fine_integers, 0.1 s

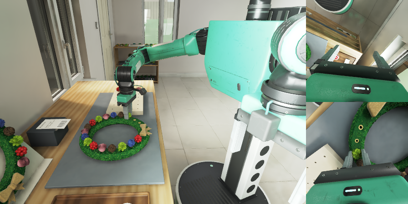R 526 -198 58, 0 0 -100, 63 77 0, 28. L 417 401 253, 0 0 -100, 0 100 0, 110. Base. Camera 676 544 485, -32 -84 -43, -94 35 1
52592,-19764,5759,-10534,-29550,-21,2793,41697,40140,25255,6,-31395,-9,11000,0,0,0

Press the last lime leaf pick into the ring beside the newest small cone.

52587,-19734,5968,-10553,-29564,-63,19,41684,40155,25251,6,-31394,-13,11000,23,3,1
